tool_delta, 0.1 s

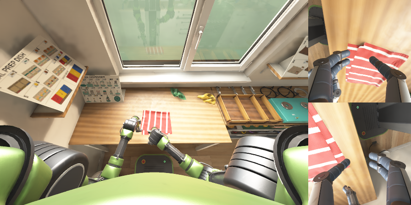R -27 889 197, -23 96 -13, -18 -17 -97, 45, tips 0 -32 145, 12 30 147, -12 30 146. L -127 883 299, 18 98 0, -10 2 100, 45, tips 0 32 145, 12 -31 147, -12 -30 146. Base. Head 0 58. Camera 1758, 0 85 53, 100 0 0

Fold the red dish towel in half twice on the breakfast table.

R500500504500500500506t500496500i500504500m500504500 L501501503500500500501t500501500i500500500m500500500 B500500500
